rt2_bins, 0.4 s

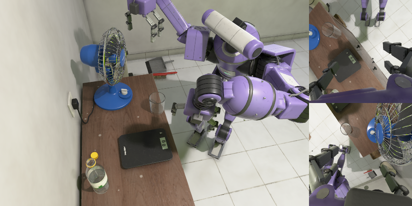R 418 -341 1161, 0 0 -100, 0 -100 0, 128. L 607 10 1007, -25 -21 -94, -32 94 -13, 128. Camera 1118 170 1662, -56 -36 -74, -54 84 0

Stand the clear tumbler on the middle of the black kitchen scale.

0 128 128 128 128 128 128 0 109 76 102 113 167 163 0
